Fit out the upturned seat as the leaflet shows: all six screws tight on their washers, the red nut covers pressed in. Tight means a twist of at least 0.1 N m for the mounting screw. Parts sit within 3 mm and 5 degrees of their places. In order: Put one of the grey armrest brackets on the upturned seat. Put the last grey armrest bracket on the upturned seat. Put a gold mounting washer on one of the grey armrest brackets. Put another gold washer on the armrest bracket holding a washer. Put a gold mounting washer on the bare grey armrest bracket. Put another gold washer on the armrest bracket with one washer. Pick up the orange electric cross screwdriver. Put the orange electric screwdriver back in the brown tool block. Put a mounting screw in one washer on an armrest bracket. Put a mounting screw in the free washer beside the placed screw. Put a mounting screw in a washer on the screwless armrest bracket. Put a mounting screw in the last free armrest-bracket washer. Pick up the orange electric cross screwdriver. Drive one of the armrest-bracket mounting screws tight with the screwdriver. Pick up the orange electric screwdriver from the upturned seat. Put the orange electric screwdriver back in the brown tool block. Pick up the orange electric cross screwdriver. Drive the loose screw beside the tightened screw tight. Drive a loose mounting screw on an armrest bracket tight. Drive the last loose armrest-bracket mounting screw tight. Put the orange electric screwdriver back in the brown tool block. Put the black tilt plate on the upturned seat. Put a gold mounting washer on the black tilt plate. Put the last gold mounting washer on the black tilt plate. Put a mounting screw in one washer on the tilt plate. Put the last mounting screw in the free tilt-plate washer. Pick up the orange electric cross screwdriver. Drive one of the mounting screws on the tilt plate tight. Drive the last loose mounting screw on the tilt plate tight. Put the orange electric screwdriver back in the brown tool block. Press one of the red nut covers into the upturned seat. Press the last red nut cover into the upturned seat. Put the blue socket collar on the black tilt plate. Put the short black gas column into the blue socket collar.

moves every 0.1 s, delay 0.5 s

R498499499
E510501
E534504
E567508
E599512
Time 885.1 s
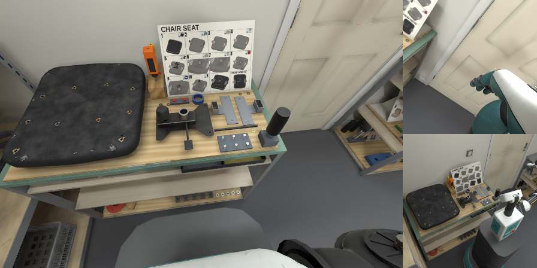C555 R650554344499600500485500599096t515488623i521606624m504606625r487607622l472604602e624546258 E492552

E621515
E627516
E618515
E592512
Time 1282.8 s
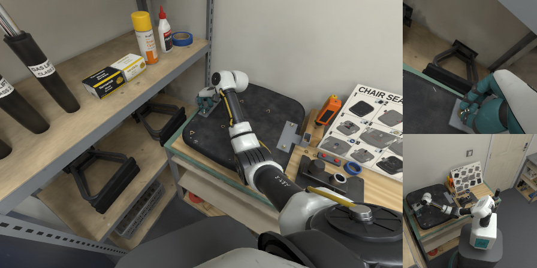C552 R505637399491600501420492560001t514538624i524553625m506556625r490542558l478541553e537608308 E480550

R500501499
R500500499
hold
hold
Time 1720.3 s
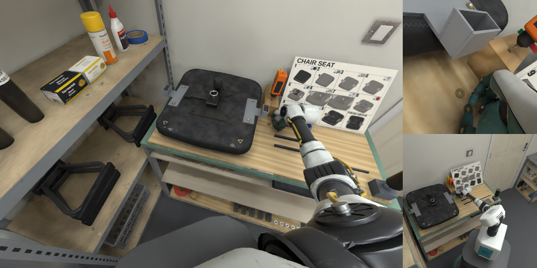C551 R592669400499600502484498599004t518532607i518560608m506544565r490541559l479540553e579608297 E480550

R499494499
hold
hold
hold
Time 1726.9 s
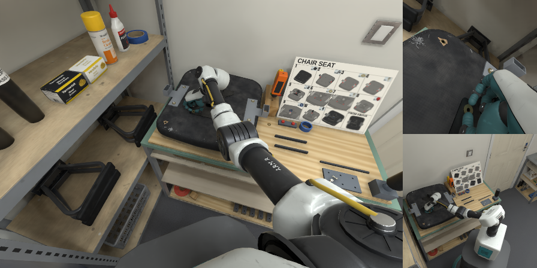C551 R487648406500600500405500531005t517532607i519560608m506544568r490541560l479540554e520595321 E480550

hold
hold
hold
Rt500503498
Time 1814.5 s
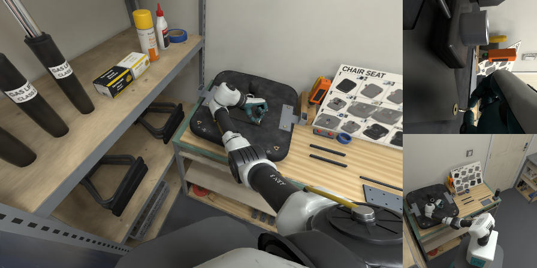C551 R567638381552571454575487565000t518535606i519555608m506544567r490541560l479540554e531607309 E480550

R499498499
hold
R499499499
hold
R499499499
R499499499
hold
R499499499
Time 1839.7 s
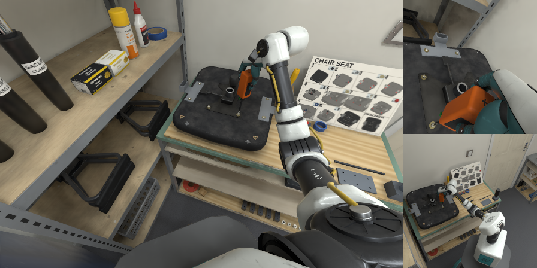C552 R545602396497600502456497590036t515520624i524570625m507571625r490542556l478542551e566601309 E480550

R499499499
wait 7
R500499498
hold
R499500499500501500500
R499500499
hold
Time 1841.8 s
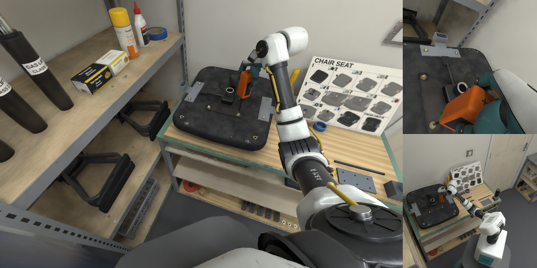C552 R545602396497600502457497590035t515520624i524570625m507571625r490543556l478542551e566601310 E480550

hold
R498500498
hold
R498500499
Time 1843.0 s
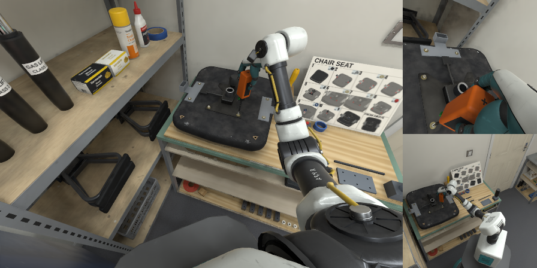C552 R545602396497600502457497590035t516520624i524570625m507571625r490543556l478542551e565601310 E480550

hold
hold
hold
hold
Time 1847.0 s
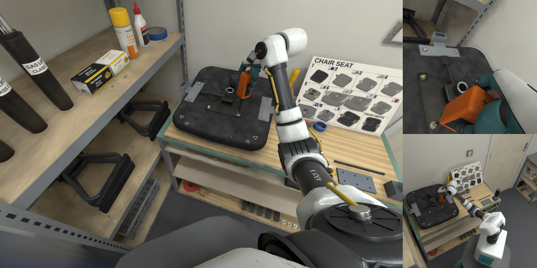C552 R545602396497600502459497591035t514520624i524570626m507571625r490543556l478542551e565602309 E480550

hold
R499500499
Rt505534489i498483495
hold
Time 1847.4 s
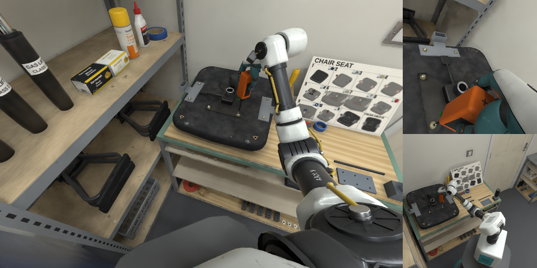C552 R545602396497600502459497591035t514520624i524570626m507571625r490543556l478542551e565602309 E480550

R499500499
hold
hold
R500500499
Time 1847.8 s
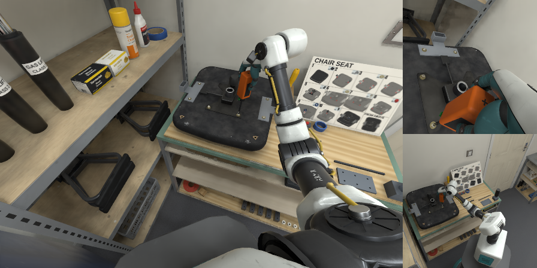C552 R545602396497600502459496591035t514520624i524570626m507571625r490543556l478542551e566602309 E480550

hold
hold
hold
hold
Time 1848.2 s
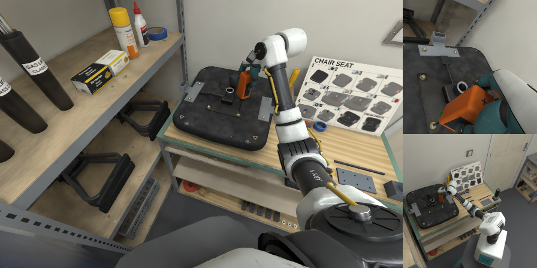C552 R545602396497600502459497591035t516520624i524570626m507571625r490543556l478542551e565602309 E480550

hold
hold
hold
hold
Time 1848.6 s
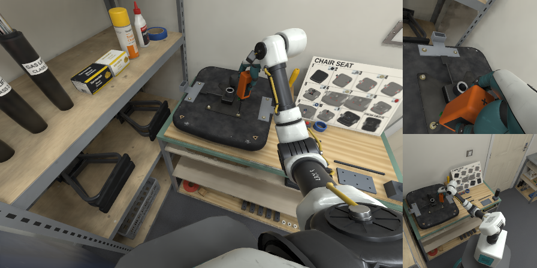C552 R545602396497600502459497591035t516520624i524570626m507571625r490543556l478542551e565602309 E480550

hold
hold
hold
hold
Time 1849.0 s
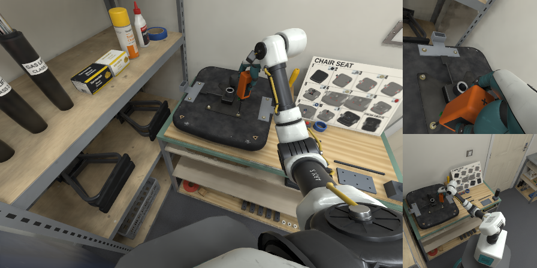C552 R545603396497600502459497591035t516520624i524570626m507571625r490543556l478542551e565602309 E480550

hold
hold
hold
hold
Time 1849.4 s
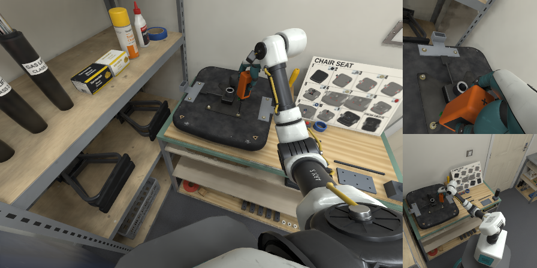C552 R545603396497600502459497591035t516520624i524570626m507571625r490543556l478542551e565602309 E480550

hold
hold
hold
hold
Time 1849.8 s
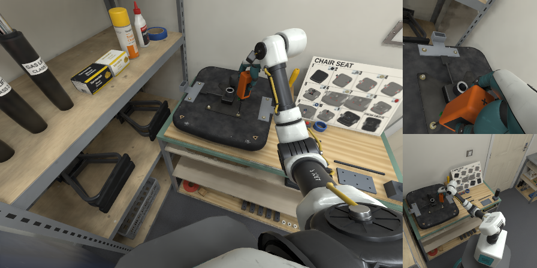C552 R545603396497600502459497591035t516520624i524570626m507571625r490543556l478542551e565602309 E480550

Rt503534489
hold
hold
hold
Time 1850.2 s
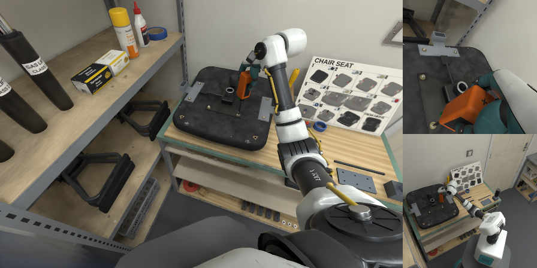C552 R545603396497600502459497591035t516520624i524570626m507571625r490543556l478542551e565602309 E480550

hold
hold
hold
hold
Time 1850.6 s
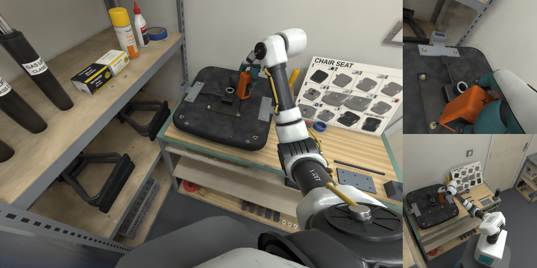C552 R545603396497600502459497591035t515520624i524570626m507571625r490543556l478542551e565602309 E480550

hold
hold
hold
hold
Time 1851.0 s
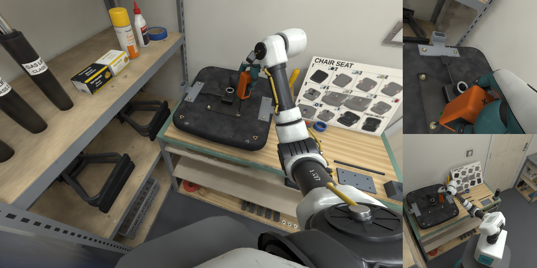C552 R545603396497600502459497591035t515520624i524570626m507571625r490543556l478542551e565602309 E480550

hold
hold
hold
hold
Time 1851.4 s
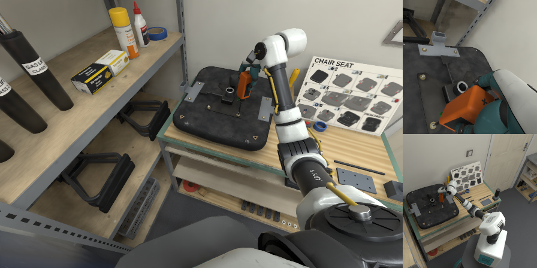C552 R545603396497600502459497591035t515520624i524570626m507571625r490543556l478542551e565602309 E480550

hold
hold
hold
hold
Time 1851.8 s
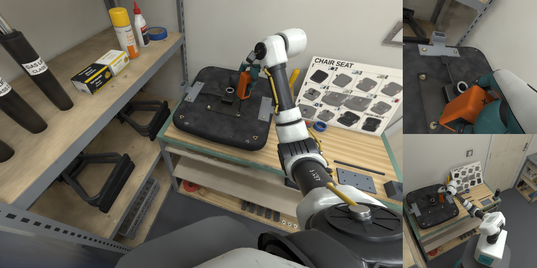C552 R545603396497600502459497591035t515520624i524570626m507571625r490543556l478542551e565602309 E480550

hold
hold
hold
hold
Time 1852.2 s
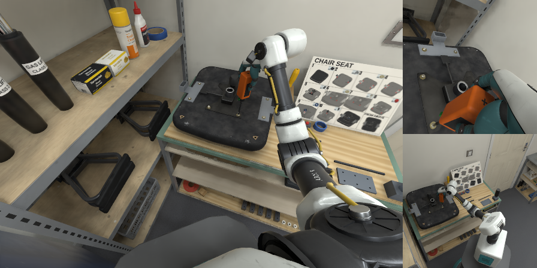C552 R545603396497600502459497591035t515520624i524570626m507571625r490543556l478542551e565602309 E480550

hold
hold
hold
hold
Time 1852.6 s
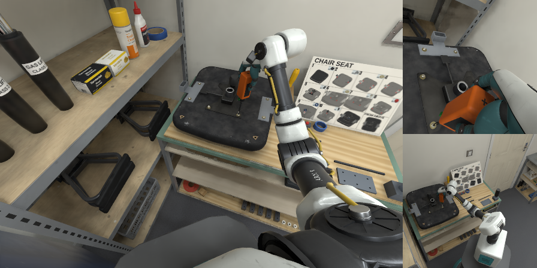C552 R545603396497600502459497591035t515520624i524570626m507571625r490543556l478542551e565602309 E480550

hold
hold
hold
hold
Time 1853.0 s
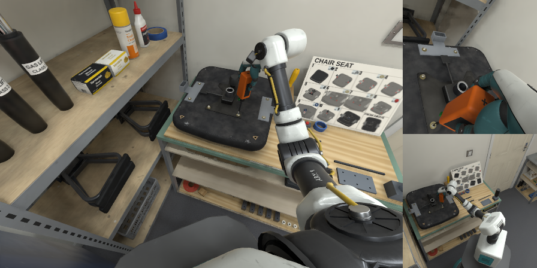C552 R545603396497600502459497591035t515520624i524570626m507571625r490543556l478542551e565602309 E480550

hold
hold
hold
Rt502534489
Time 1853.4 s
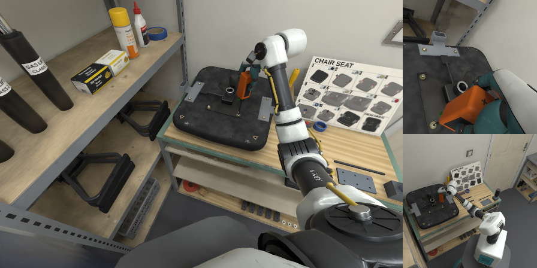C552 R545603396497600502459497591035t515520624i524570626m507571625r490543556l478542551e565602309 E480550

hold
R499498499
hold
hold
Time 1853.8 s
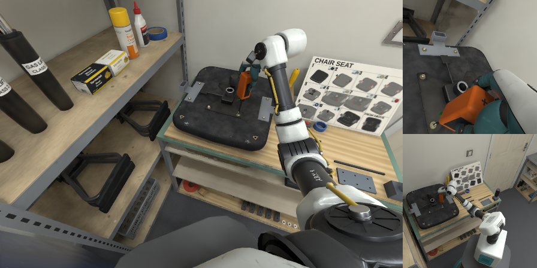C552 R545603396497600502459497591035t515520624i524570626m507571625r490543556l478542551e565602309 E480550

hold
hold
hold
hold
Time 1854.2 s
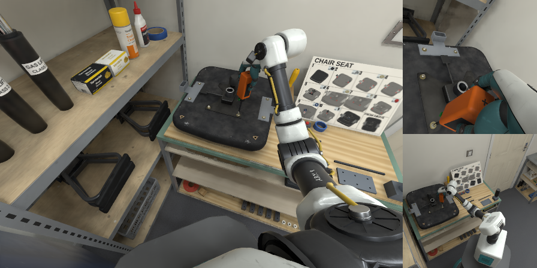C552 R545603396497600502459497591035t514520624i524570626m507571625r490543556l478542551e565602309 E480550

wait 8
Rt504534489
hold
R500499498
hold
hold
hold
hold
hold
hold
hold
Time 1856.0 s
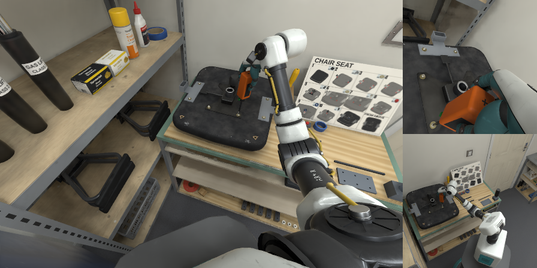C552 R545603396497600502459497591035t514520624i524570626m507571625r490543556l478542551e565602309 E480550

hold
hold
hold
hold
R499500499
hold
Rt505534489
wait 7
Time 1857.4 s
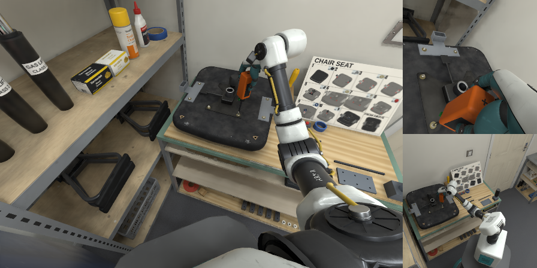C552 R545603396497600502459497591035t515520624i524570626m507571625r490543556l478542551e565602309 E480550

hold
hold
hold
hold
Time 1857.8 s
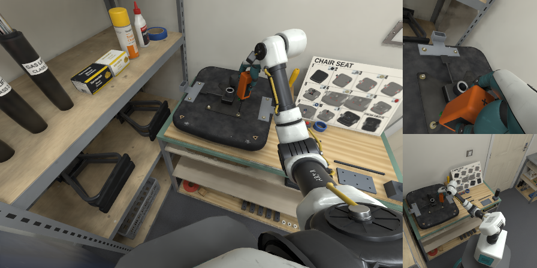C552 R545603396497600502459497591035t515520624i524570626m507571625r490543556l478542551e565602309 E480550

hold
hold
hold
hold
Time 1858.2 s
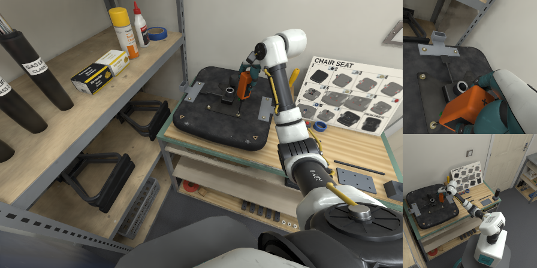C552 R545603396497600502459497591035t515520624i524570626m507571625r490543556l478542551e565602309 E480550

Rt509534489
hold
R500499498
hold
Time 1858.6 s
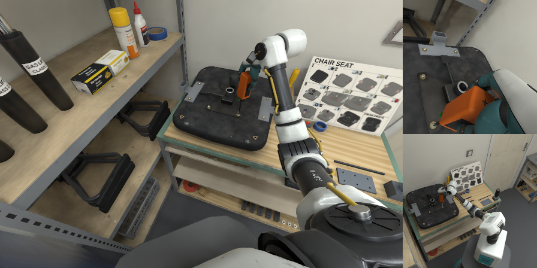C552 R545603396497600502459497591035t513520624i524570625m507571625r490543556l478542551e565602309 E480550

hold
hold
Rt509535489
hold
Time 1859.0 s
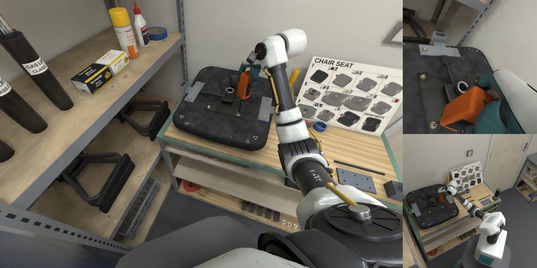C552 R545603396497600502459497591035t513520624i524569625m507571625r489543556l478542551e565602309 E480550

hold
hold
hold
R499498499
Rt510535489m498483494
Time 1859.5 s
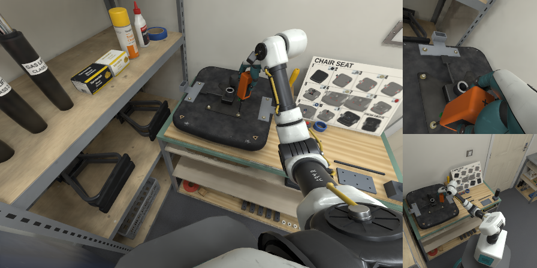C552 R545603396497600502459497591035t513520624i524569625m507571625r489543556l478542551e566602309 E480550

R499497498500499500500
R499497498500498500500
R499497499500497500500
R499496499500497500500
hold
R499495499
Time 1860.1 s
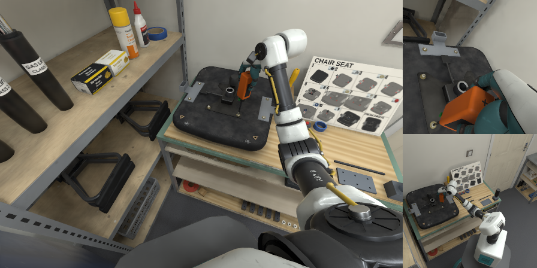C552 R545603396497600502459497591035t514520624i524570625m507571625r489543556l478542551e566602309 E480550

R499494499
R499492498
R499490498t505535488
R499488498
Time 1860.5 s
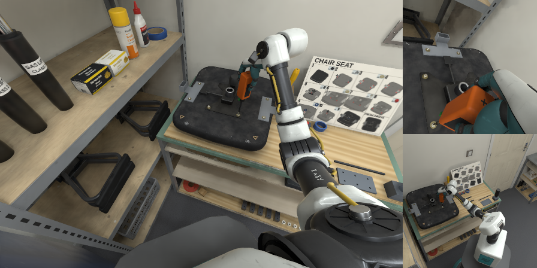C552 R545603395497600502455497589035t516519624i524570625m506570625r489543556l478542551e566601309 E480550

R499484498
R499481498501500500500t502535489m500484494
R499486497
R499489499
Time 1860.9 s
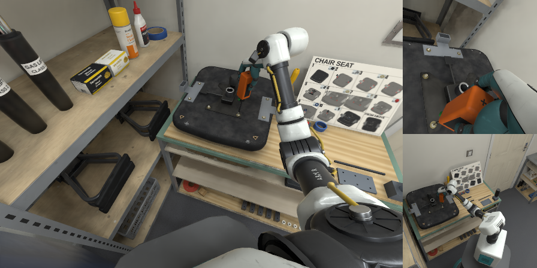C552 R545603395497600501454497589036t517519625i524570626m506570625r489543556l478542551e566601309 E480550

R500492500
R500495499
hold
hold
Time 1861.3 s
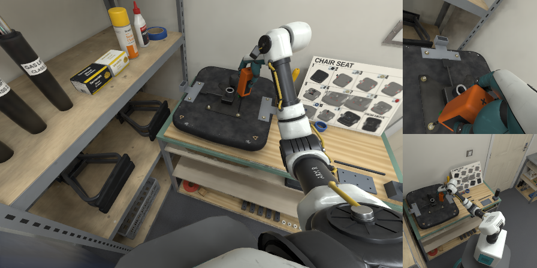C552 R545598395497600502454496589035t519520624i524571626m506570625r489543556l478542551e566599310 E480550

hold
R492497501500498500500
R484497504500495500500
R473497509500492500500
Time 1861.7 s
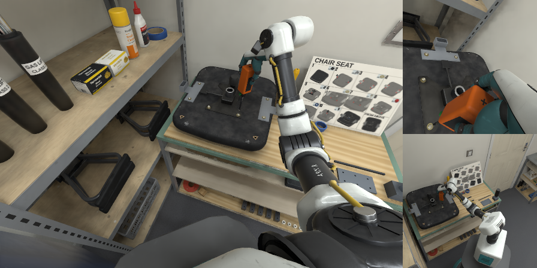C552 R545596396497600502454497589035t517519625i524570626m506570625r489543556l478542551e565598312 E480550

R467497512500490500500
R462496513500489500500
R461495513500489500500
R459496514500488500500
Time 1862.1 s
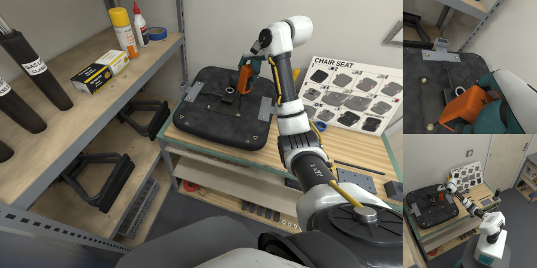C552 R543596396497600502452497588035t517519625i524570626m506570625r489543556l478542551e564598312 E480550

R459497513501489500500
R463500512501491500500
R470503510501494500500
R479505506500497500500
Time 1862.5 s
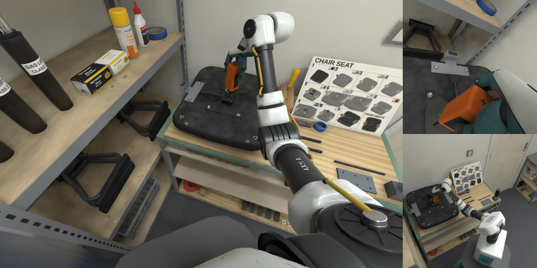C552 R530596401496600501441497580035t517519625i524570626m506570625r489543556l478542551e551595318 E480550

R486506503
R493503501
R498499499501500500500
R500497498
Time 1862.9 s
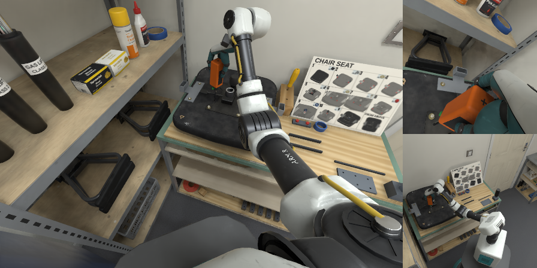C552 R515596407497600500430498571035t517519625i524570626m506570625r489543556l478542551e537589322 E480550

hold
hold
hold
R499498499
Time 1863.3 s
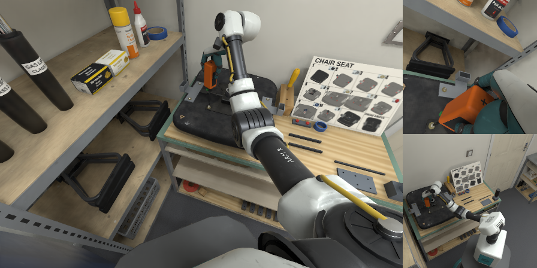C552 R510599409496600500429498570036t517519625i524570626m506570625r489543556l478542551e533587323 E480550

R499499499
R499500499
R499500498
hold
R500498498
R500498498
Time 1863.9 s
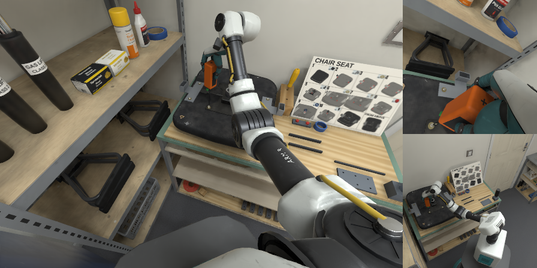C552 R510600409496600500429497570036t517519625i524570626m506570625r489543556l478542551e533587323 E480550

R500499498
hold
hold
R500497499
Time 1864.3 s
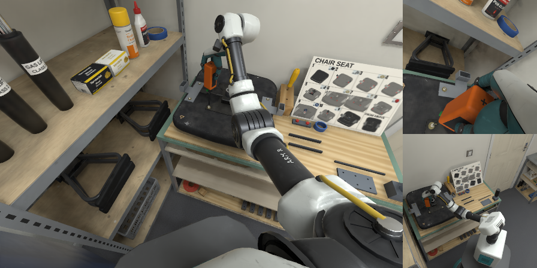C552 R510601409496600500429497570036t517519625i524570626m506570625r489543556l478542551e533588322 E480550

hold
R499498499
hold
hold
